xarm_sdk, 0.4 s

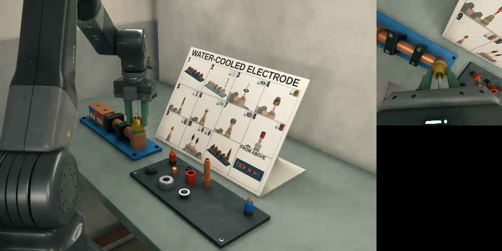R 512 275 95, -1 0 -100, 40 -91 0, 35. Base. Camera -155 -508 555, 68 60 -42, 66 -75 0
arm.set_servo_cartesian([511.7, 274.8, 94.5, -180.0, 0.3, 23.8])
arm.set_gripper_position(267)
base.move(0.0, 0.0, 0.0)

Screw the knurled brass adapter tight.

arm.set_servo_cartesian([511.9, 274.2, 93.6, -180.0, 0.2, -26.8])
arm.set_gripper_position(0)
base.move(0.0, 0.1, 0.0)
